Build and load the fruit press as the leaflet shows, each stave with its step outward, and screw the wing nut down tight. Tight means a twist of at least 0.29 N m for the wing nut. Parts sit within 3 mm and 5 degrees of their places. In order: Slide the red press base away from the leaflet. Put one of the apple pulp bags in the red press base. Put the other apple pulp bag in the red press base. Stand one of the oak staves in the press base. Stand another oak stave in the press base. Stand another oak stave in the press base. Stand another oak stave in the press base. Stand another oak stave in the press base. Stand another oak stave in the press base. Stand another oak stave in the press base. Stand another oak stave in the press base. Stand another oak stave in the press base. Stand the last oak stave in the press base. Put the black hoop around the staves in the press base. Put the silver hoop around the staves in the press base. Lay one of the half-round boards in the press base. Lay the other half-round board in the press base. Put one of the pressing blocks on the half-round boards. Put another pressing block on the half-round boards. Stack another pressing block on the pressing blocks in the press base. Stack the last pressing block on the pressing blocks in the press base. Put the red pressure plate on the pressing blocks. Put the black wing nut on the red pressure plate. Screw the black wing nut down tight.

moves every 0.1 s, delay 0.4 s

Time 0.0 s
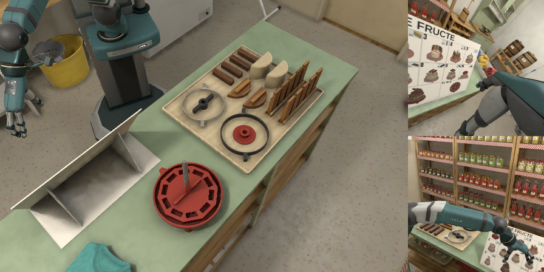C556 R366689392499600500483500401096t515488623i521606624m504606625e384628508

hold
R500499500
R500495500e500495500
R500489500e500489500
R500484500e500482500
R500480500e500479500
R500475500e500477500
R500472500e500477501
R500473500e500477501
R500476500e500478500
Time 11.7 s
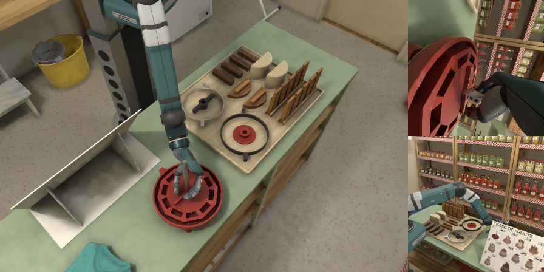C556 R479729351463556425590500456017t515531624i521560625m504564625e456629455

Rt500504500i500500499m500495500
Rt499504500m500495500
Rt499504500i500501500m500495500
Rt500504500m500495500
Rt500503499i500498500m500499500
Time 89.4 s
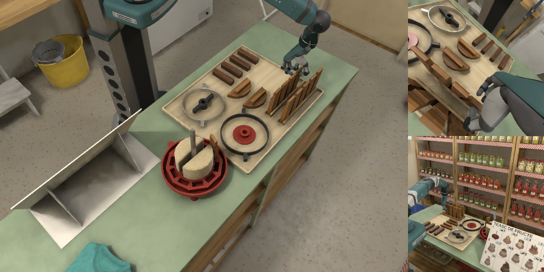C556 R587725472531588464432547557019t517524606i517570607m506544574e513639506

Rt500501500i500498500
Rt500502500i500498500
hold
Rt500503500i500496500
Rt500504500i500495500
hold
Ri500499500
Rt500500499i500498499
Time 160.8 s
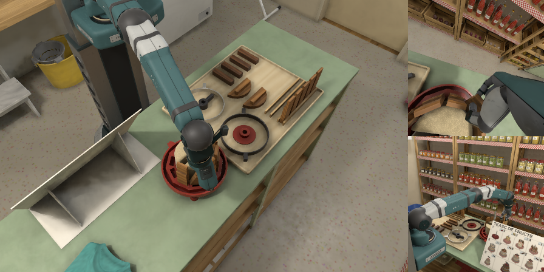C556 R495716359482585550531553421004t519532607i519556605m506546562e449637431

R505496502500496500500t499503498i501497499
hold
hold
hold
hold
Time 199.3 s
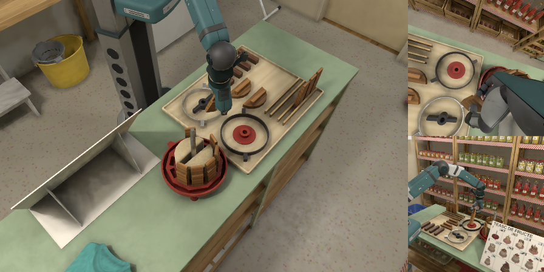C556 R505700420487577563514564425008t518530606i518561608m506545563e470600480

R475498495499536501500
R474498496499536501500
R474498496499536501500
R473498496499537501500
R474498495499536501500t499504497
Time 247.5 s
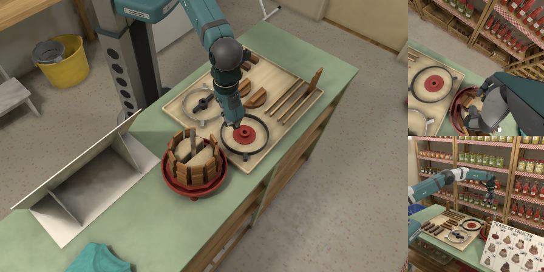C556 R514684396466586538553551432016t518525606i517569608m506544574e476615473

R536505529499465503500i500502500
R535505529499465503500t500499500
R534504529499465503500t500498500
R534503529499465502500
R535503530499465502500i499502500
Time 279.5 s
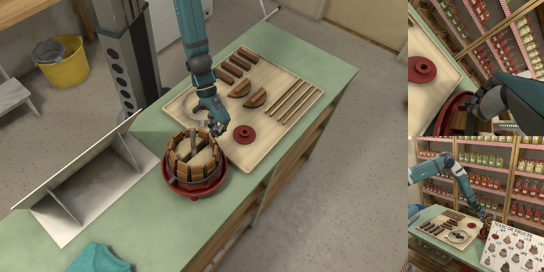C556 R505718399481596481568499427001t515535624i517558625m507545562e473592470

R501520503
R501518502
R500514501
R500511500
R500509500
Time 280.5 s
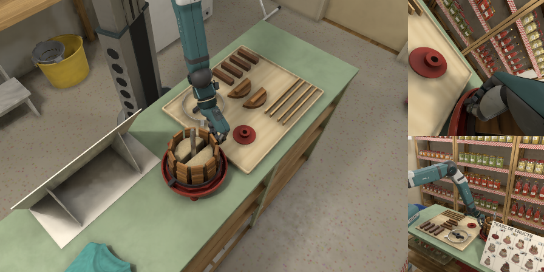C556 R505732400482596481568499427002t516535624i517558625m507545562e475603467

R500501500t500501500i500499500
Rt500498500i500502500
Rt500497500i499504500
Rt500492500i499509500m500500502
Rt500491500i499509500m500497504
Rt500494500i500506500m500499505
Rt500498500i500502500m500500506
Rm500500506
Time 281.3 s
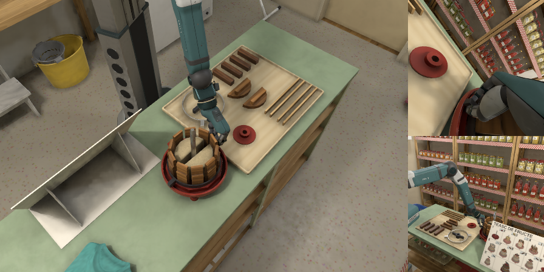C556 R505732400482596481568499427007t516532624i516561625m507545562e475604467

Rm500500506
R501495501m500500502
R502488502m499500502
R505479504500499500500
R508472507500498500500
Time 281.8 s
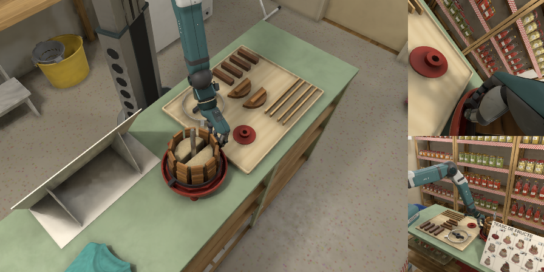C556 R505732400482596481568499427017t515525624i516569626m507543571e475604467

R509469515498496501500m500500501
R506472528497493502500
R501480542495490503500
R495490554492487504500
R490498565489485505500i499500500
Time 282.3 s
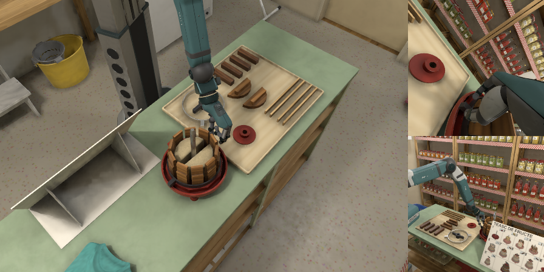C556 R508723402482596480570498429017t515525624i516569626m506543574e476593471

R487502572488483506500
R486505575488482506500
R485508575487482506500
R484512572487482506500
R484515570486481506500
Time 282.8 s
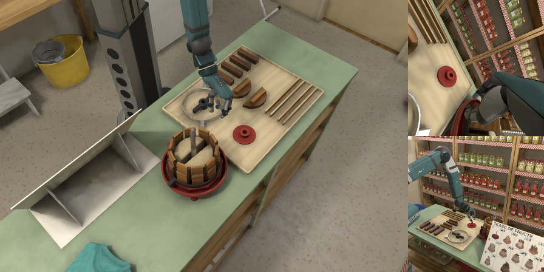C556 R506716427482591463584494445017t515525624i515569626m506543574e479582479

R485519564487482505500
R488523555489484504500
R492527541492487503500
R495531526495492502500
R498530512497496500500
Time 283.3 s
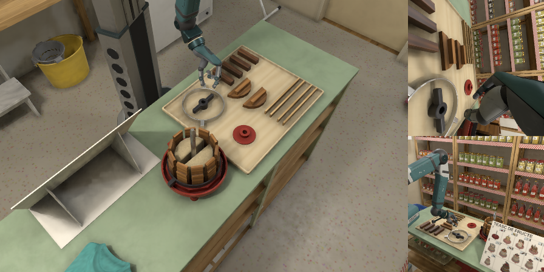C556 R499720463489578438597494477017t515525624i515569626m506543574e492596480

R500525503
R501517500
hold
hold
R500500500
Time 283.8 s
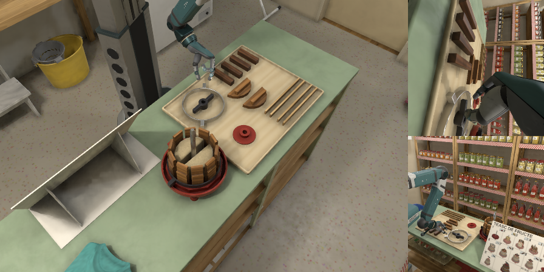C556 R496733477497570429600496493017t515525624i515569626m506543574e500620481

hold
R500503500
R499507501
R499512502
R499516502
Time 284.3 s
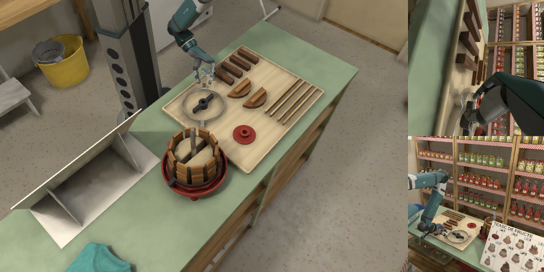C556 R496737477498570429600496493017t515525624i515569626m506543574e500622481

R499516501t500503499i501496499
R499513501t500508498i501492498m500500498
R500508501t500503500i500497500m500501500
Rt500507499i500493499m500500498
Rt499496501i499504501m500500501
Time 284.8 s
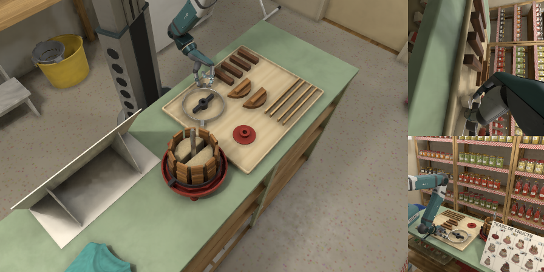C556 R496743478498570429600496493016t516525624i515568625m506543574e500629481

R500500500500500501500t500501501i500498501
Rt500501501i500498501
Rt500504500i500495500
Rt500505500i500494500
Rt500505500i500499500
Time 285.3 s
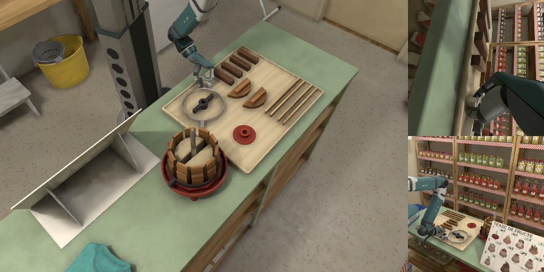C556 R495745478498570429600496493010t515529624i515565625m506543574e500631481

hold
Rt500504499i501492498
Rt501514495i503481494m500500498
Rt503524490i505472488m500500497
Rt503527488i505471486m500500497
Rt503528488i505471486m500500497
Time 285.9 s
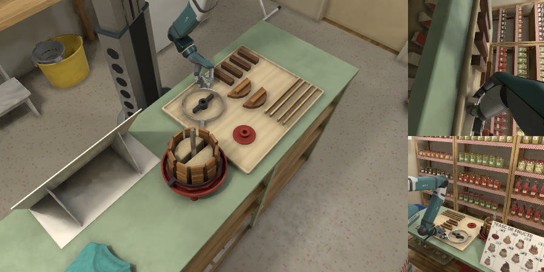C556 R495745478497570429600497493003t515535625i515560626m506543574e500631481

Rt503527488i505471486m500500497
Rm500500497
Rm500500497
hold
R500499500t504527488m500500497
R500494500498499500500
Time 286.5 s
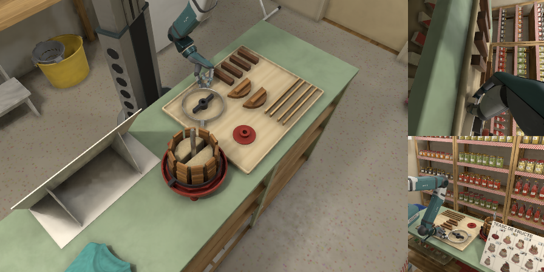C556 R496745478497570429600496493000t515535624i516558626m506544569e500631481

R500489499497499500500m500500497
R500485499496499500500
R499482500497498500500
R499477499498498502500m500501499
R500470497500499503500
R500463493500500503500
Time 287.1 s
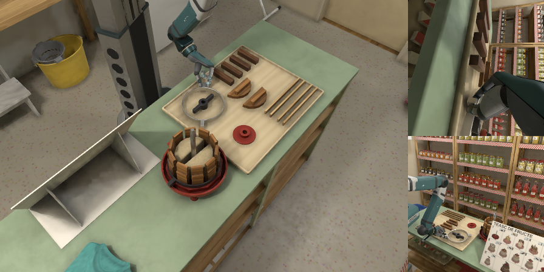C556 R496742478498568427600496494000t516535624i516558626m506544564e500629481

R499459488501502503500
R501460482508506505500
R502463477517509507500
R500464475518511507500
R498464472514512504500
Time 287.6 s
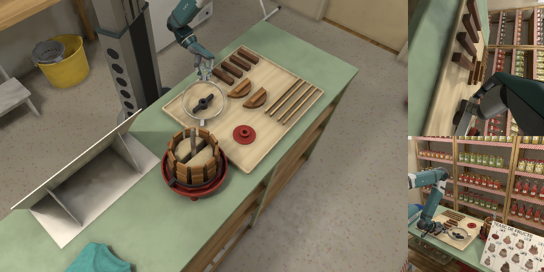C556 R496728476497567426600500496001t516535624i516558626m506545563e498609481

R497465466505512499500
R497466460496511494500
R496469456493511492500
R497472454495511493500
R498477452499510496500
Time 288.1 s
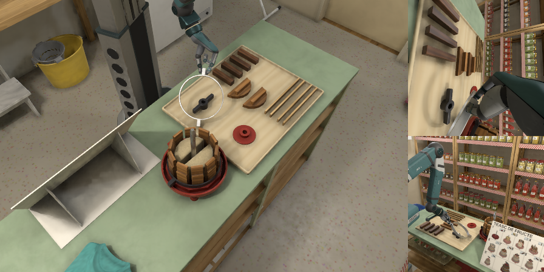C556 R496710465480582446598511481002t516535624i516557626m506545563e482572489

R499481451502509498500
R500480459502507499500
R500476468502505499500t500528487
R496465475501504500500
R489455475501505501500
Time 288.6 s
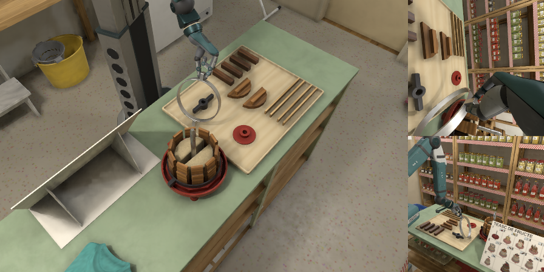C556 R495696442478581445593500463001t517535624i516557626m506545563e471563490

R482449470501506501500
R476448464502507502500
R473449461503508502500
R470451462503508502500
R468454461502508502500
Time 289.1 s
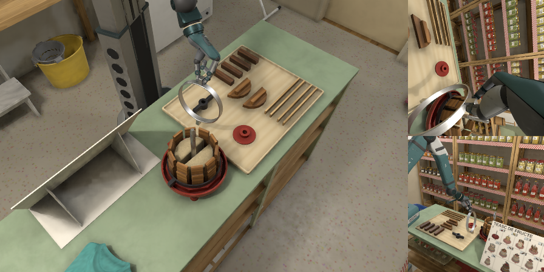C556 R493680426473583451589501454001t517535624i516557626m506545563e462553499

R467458459502508502500
R471464457501508501500
R476471455500507500500
R482481450499507499500
R487491446498506498500
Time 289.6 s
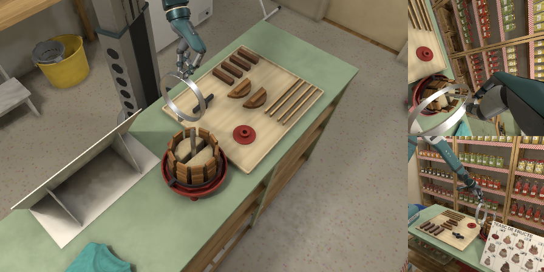C556 R479655407465584459581506442001t517535624i516557626m506545563e452548505

R490501442497506497500
R491508440496506497500
R492516446496505497500
R494521454496504498500
R496526470496502498500
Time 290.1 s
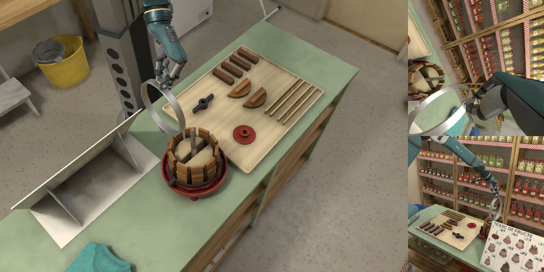C556 R469645382461585464574505433001t517535624i516557626m506545563e451556491

R499528485497501499500
R501527497
R503525504
R503522505t499527488
R503518504
